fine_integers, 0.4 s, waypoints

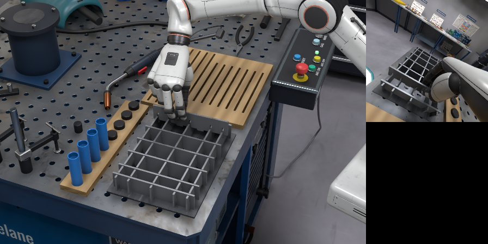R 644 226 85, -13 2 -99, -30 95 6, 0, tips 21 56 177, 33 76 178, 9 76 178, -15 61 80, -31 59 72. Base. Camera -189 1246 1129, 49 -60 -63, -78 -63 0
64360,22577,8537,4650,-29769,-681,0,2053,5593,17653,3261,7600,17773,872,7607,17817,-1461,6068,7965,-3122,5949,7220,0,0,0

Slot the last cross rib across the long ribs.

64308,22538,6480,4638,-29751,-690,32,2352,8631,16387,2935,5943,17070,770,6230,17160,-1412,6042,7909,-3061,5947,7216,-17,-11,0
